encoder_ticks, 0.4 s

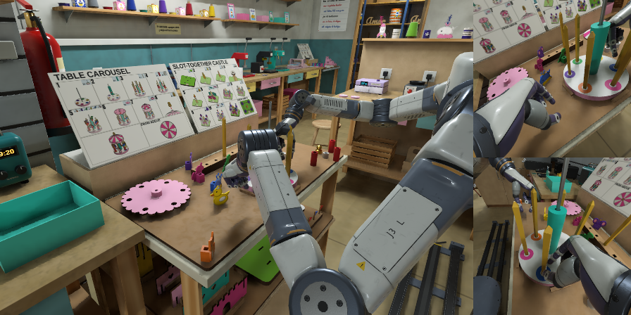R joints 58 35 -57 85 98 -70 -11, 542 -74 89, -41 27 -87, 55 83 0, 8, tips 17 28 124, 16 57 127, 7 45 63, -10 43 57, -22 42 51. L joints 20 43 -18 120 54 -75 34, 504 188 88, -6 -36 -93, -98 18 0, 11, tips 15 -28 125, 15 -65 126, 6 -43 74, -10 -40 66, -22 -39 59. Torso joints 655. Base. Camera 106 754 471, 57 -72 -39, -78 -62 0
2705,2451,1396,3013,3167,1254,1927,8,17,28,124,16,57,127,7,45,63,-10,43,57,-22,42,51,2281,2539,1846,3414,2658,1192,2433,11,15,-28,125,15,-65,126,6,-43,74,-10,-40,66,-22,-39,59,655,0,0,2048

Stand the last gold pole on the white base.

2763,2404,1381,2887,3093,1341,2053,16,15,24,124,15,69,125,7,43,73,-10,41,62,-22,40,57,2281,2540,1847,3414,2659,1192,2433,11,15,-28,125,15,-65,126,6,-43,75,-10,-40,66,-21,-39,59,655,0,0,2048
